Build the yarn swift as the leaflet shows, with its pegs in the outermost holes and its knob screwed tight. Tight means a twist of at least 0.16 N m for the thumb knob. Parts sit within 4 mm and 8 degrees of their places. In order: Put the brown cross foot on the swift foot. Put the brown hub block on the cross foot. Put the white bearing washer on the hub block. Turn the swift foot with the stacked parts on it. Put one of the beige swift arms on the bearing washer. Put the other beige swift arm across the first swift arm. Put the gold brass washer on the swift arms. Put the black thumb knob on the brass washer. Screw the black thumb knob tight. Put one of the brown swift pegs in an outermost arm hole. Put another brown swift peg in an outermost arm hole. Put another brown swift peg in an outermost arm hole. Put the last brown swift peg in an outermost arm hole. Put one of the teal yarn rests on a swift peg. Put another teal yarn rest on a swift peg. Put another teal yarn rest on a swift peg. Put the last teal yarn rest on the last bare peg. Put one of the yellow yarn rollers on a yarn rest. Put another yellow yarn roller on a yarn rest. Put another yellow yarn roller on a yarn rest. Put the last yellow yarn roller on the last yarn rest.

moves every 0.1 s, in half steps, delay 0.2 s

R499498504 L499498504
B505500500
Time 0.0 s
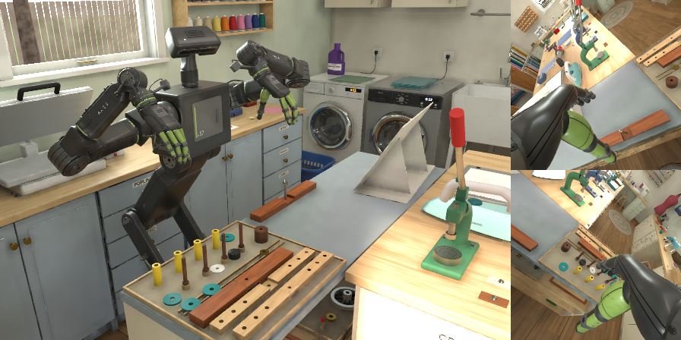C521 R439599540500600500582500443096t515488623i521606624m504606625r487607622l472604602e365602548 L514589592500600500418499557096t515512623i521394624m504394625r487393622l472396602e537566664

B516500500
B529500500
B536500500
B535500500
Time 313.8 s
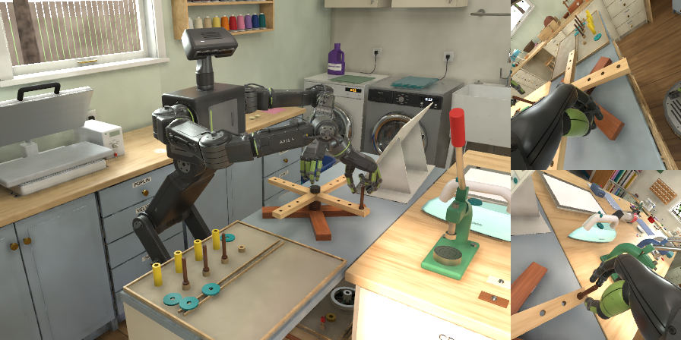C521 R574628543507600504600493497027t515526624i523568625m506568625r490541566l479540559e472596538 L543646610500600500542500591000t514431607i521449621m505460612r488421622l471421610e566596706

R466450487 L502464512m498463513
R442468477 L502460512t496552517
R430490468498500502500 L500464516500498500500
R428502466e443502468 L501466522m498465513
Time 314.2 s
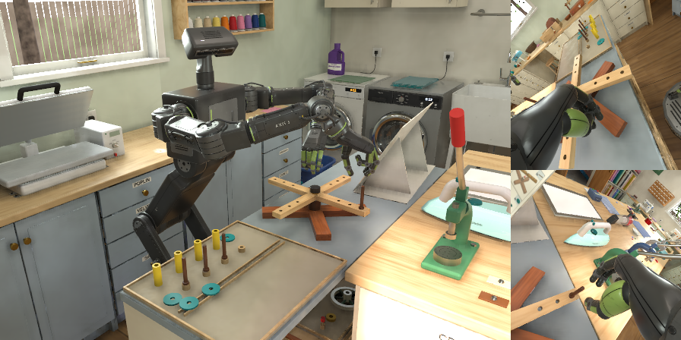C521 R569615541507600504600493497027t515526624i523568625m506568625r490541566l479540559e470588537 L544638613500600500541500591000t515432607i521449621m505460611r488419622l472417609e566593708

R431506470 L504472528500496500500m498463514
R433504472498500502500 L505478534500494500500e490488530
R433504472 L505482534500494500500m498465513
R431506470 L503486536500496500500m498463514
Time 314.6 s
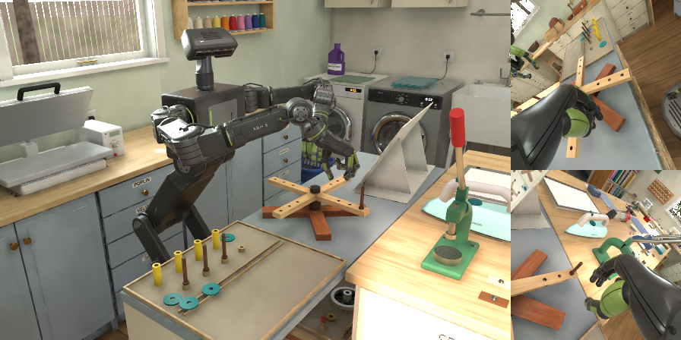C521 R554615534506600503600494497027t515526624i523568625m506568625r490541566l479540559e456589529 L545631618500600500539500592000t515432607i521449621m505460611r488419622l472417609e565591713

R430506468500500502500 L503486536502496500500
R431506470501500504500 L505486536502494500500
R431506470499500504500e438500489 L505486534500494500500
R430504468 L505488536500494500500
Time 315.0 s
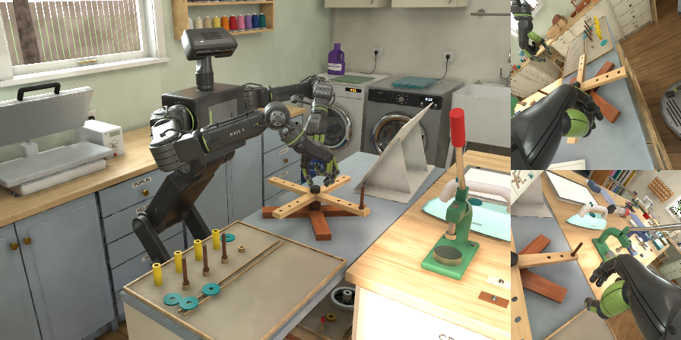C521 R539617527505600502600496497027t515526624i523568625m506568625r490541566l479540559e442592525 L547628625500600500536500593000t515432607i521449621m505460610r488419622l472417609e562589721

R431504470 L505488536500494500500m498465513
R429506472500500502500 L503488536500494502500m498463514
R429502470498500502500 L503484536500494500500m498463515
R431502470499500504500 L503484536
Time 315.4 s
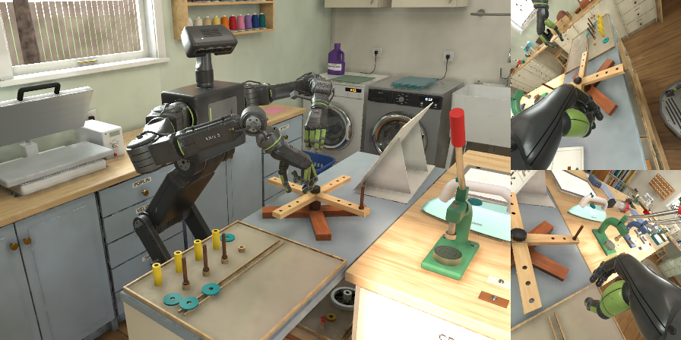C521 R523618520503600501600497497027t515526624i523568625m506568625r490541566l479540559e427592523 L548626633500600500531500595000t515432607i521449621m505460610r488419622l472417609e558588729

R431504470 L503484534500496500500
R431508470 L505486534500494500500
R431508472498500502500 L505486536502494500500
R431506474 L505486536502494500500
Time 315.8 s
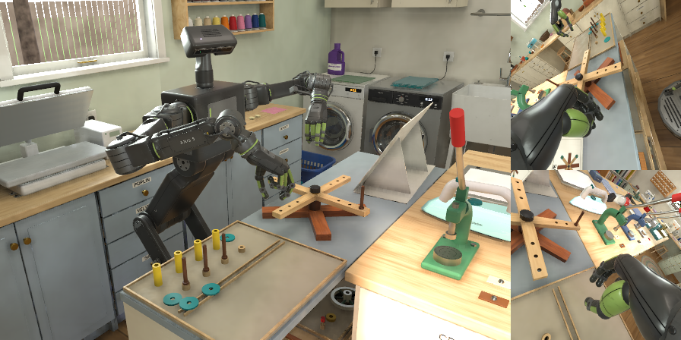C521 R508620513501600501600499497027t515526624i523568625m506568625r490541566l479540559e414593524 L549623641500600500527500596000t515432607i521449621m505460610r488419622l472417609e554588736

R429508474 L505486536500494500500
R427512475 L505486536500494500500
R428514479 L504486538500494502500
R430516480 L506486538500494500500
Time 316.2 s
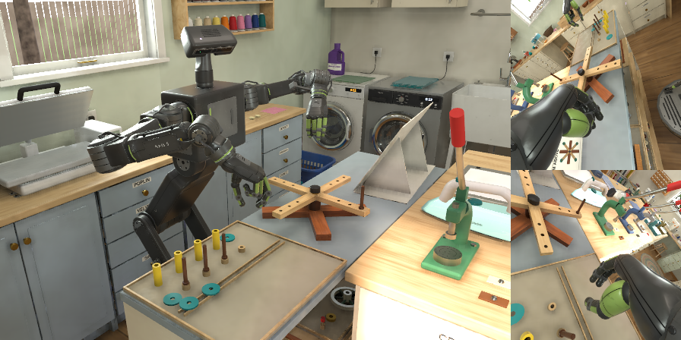C521 R492622507501600500600499497027t515526624i523568625m506568625r490541566l479540559e401594527 L551620648500600500522500597000t515432607i521449621m505460610r488419622l472417609e549589743

R441530483 L507486535500496500500
R453546487 L505488536500496500500m498463514
R473560494 L507488535500494500500
R491568497 L507486535500494500500
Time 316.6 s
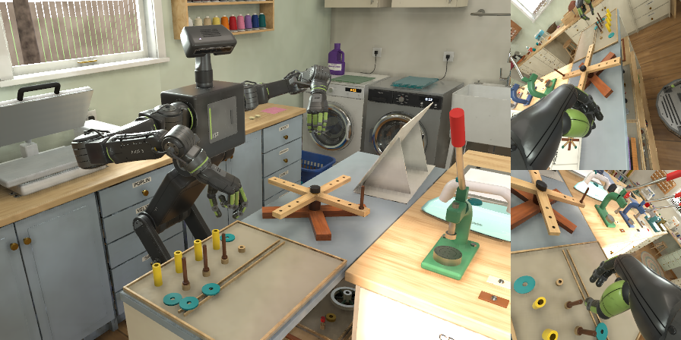C521 R479627503501600500600499497027t515526624i523568625m506568625r490541566l479540559e389593532 L552617655500600500519500598000t515432607i521449621m505460610r488419622l472417609e544589749

R500568500 L507486533500494500500m498465513
R500562500 L507488531m498463515
R500552500 L506490525500496500500
R500540500 L503492520
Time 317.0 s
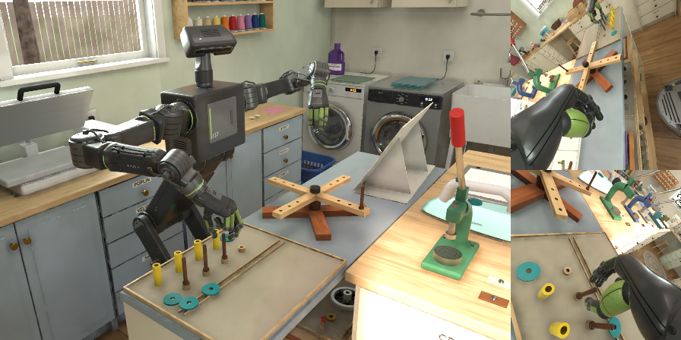C521 R476641502500600500600500497027t515526624i523568625m506568625r490541566l479540559e385593534 L553615663500600500515500599000t515432607i521449621m505460610r488419622l472417609e538590754

R498526502 L500496514502498502500
R498514502 L502496510e498508500
R500506500
hold
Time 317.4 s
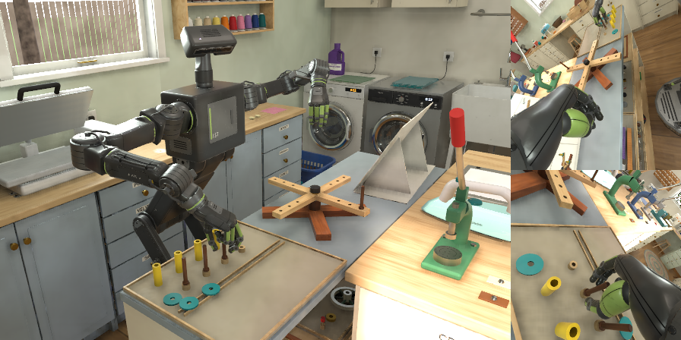C521 R476651502500600500600500497027t515526624i523568625m506568625r490541566l479540559e386594534 L554613667500600500512500599000t515433607i521449621m505460610r488419622l472417609e536591756

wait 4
L500500502
hold
L500500502
L500500502
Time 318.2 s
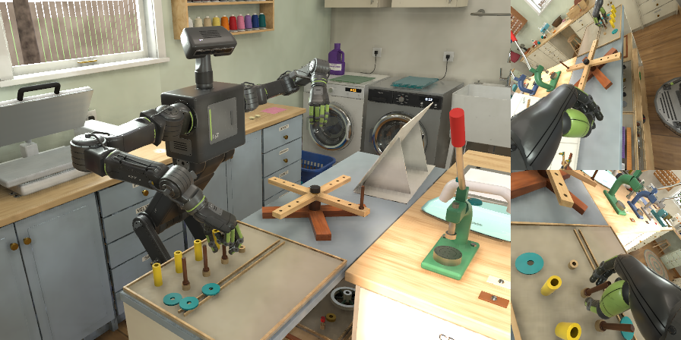C521 R476652502500600500600500497027t515526624i523568625m506568625r490541566l479540559e386595534 L554613668500600501512499599000t514433607i521449621m505460610r488419622l472417609e536592756

hold
hold
hold
hold
hold
hold
hold
hold
hold
hold
hold
Lt497550517
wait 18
Rt500505500i500496500m500495500
hold
Rt500505500i500496500m500495500
Rt500504500i500496500m500495500
Rt500504500i500496500m500495500
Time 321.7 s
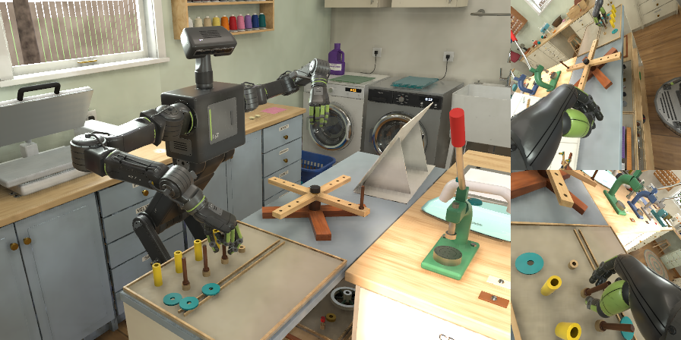C521 R476652502500600500600500497020t515529624i523565625m506564625r490541566l479540559e386595534 L554613668500600501512499599000t515433607i521449621m505460610r488419622l472417609e536592756

Rt500504500i500495500m500495500
Rt500504500i500495500m500495500 Lt497550517
Rt500504500i500495500m500495500
Rt500504500i500495500m500495500
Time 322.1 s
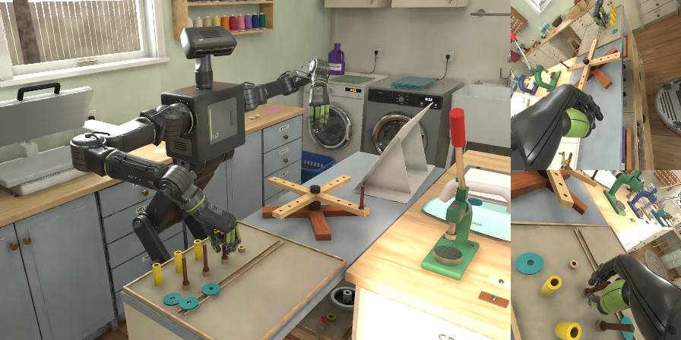C521 R476652502500600500600500497011t515533624i523561625m506559625r490541566l479540559e386595534 L554613668500600501512499599000t515433607i521449621m505460610r488419622l472417609e536592756

Rt499505500i500495500m500495500
Rt500502499i500499499m500499499
Rt500505498i499499499m500499499r500500498l500500499
Rr500500497l500500498
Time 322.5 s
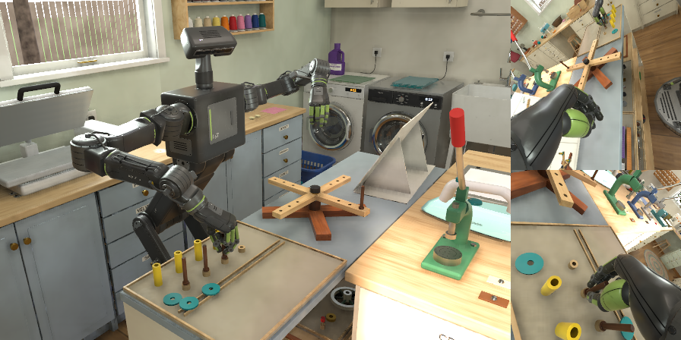C521 R476652502500600500600500497002t515537625i524555626m506553626r490541566l479540559e386595534 L554613668500600501512500599000t515433607i521449621m505460610r488419622l472417609e536592756

hold
Rt500503499i500497499m500498499r500500497l500500498
hold
hold
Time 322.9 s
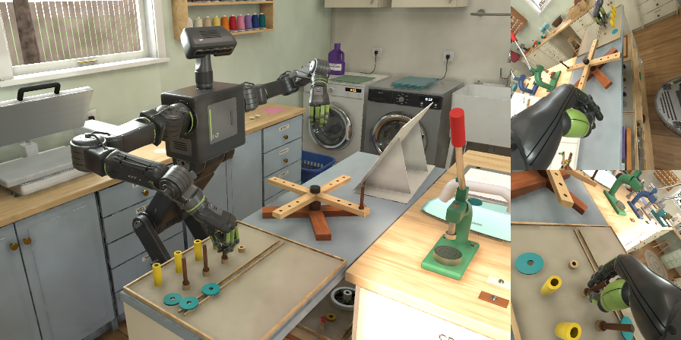C521 R476652502500600500600500497002t515538624i523556626m506554625r490541563l479540557e386595534 L554613668500600501512499599000t515433607i521449621m505460610r488419622l472417609e536592756

hold
Rl500501499
hold
hold
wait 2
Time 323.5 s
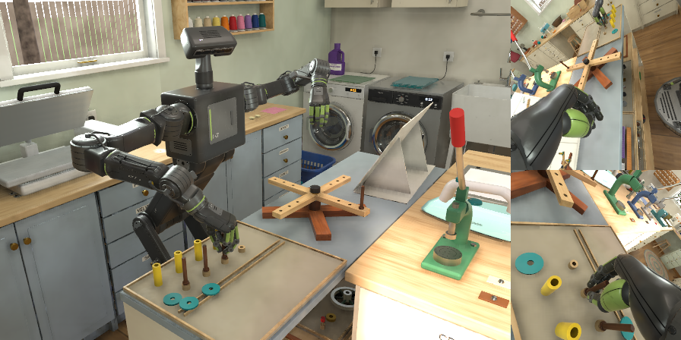C521 R476652502500600500600500497002t515537624i524556625m506554625r490541561l479540555e386595534 L554613668500600501512499599000t515433607i521449621m505460610r488419622l472417609e536592756

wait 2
Lt501534516i501482505m499478513
Lt501531517i499485504m499485510
Lt501538516i499482505
Lt501537516
Rt501504499r499501499 Lt499543518m500485510
Lt499543518i499482505
hold
Li499482505m500485510
hold
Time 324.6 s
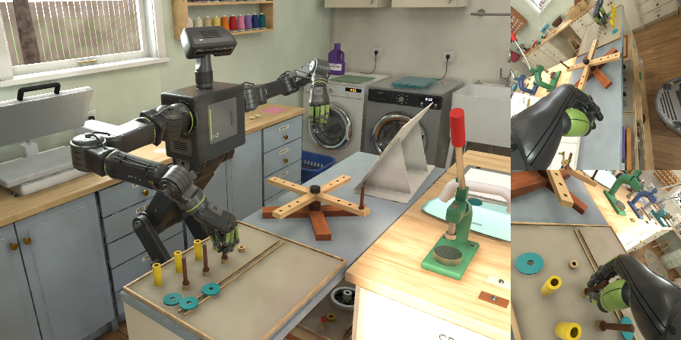C521 R476652502500600500600500497002t516538624i524556625m506553625r490541561l479541555e386595534 L554613668500600501512499599000t514433609i521450621m505460612r488419622l472417609e536592756

Li499482505
Lm500484510
Lt499544517
Lt508517510i499507496m499489508
Lt511534515i499511494m499485509
Lt511535514i499509494m500486508
Lt511539515i499506495m500484510
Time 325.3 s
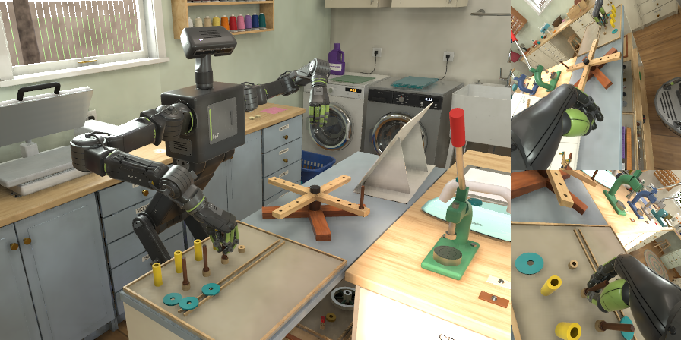C521 R476652502500600500600500497002t516538624i524556625m506553625r490542560l478541555e386595534 L554613668500600501512499599000t514433610i521453620m505460614r488419622l472417609e536592756

Lt511539515i499505495
Lt511539515i499505495
Lt511540513i498504495m500483508
Lt512540511i498504495m500482507
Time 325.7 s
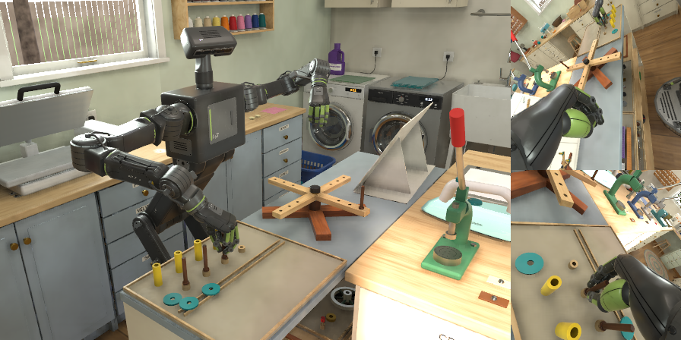C521 R476652502500600500600500497002t516538624i524556625m506553625r490542560l478541555e386595534 L554613668500600501512499599000t517441613i521459616m505451621r488419622l472417609e536592756

Lt512541511i500504495
Lt512541510m500482506
Lt513541509i500502496m500481504
Lt513542508m500481503
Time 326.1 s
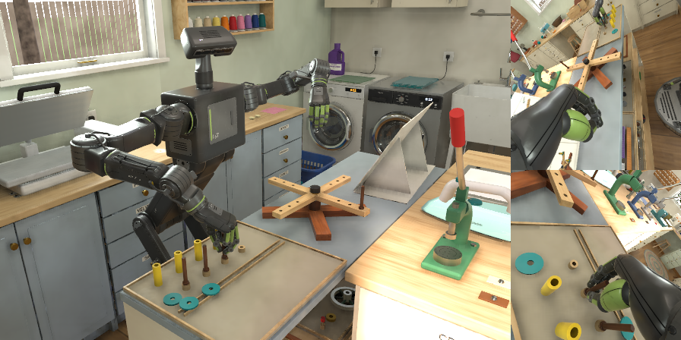C521 R476652502500600500600500497002t516538624i524556625m506553625r490542560l478541555e386595534 L554613668500600501512499599000t512450617i520463612m505432629r488419622l472417609e536592756

Lt513542507i500500497m500480501
Lt504522507i501478512m499510496r500513500l500511501
R498496502 Lt504514501i502459516m499509494r500501500l500501500
R498492502 Lt496513500i501454514m500497494r500487500l500489499
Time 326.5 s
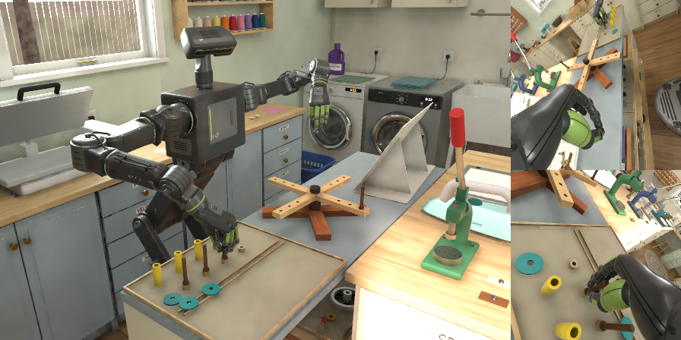C521 R476652502500600500600500497002t516538624i524556625m506553625r490542560l478541555e386595534 L554613668500600501512500599029t518482625i520465609m505410632r488420622l472417609e536592756

R500488502 Li500466505r500485500
R500486502 Li500481501r500489499
R500482502 Lt500504499i500492499l500497499
R500480502
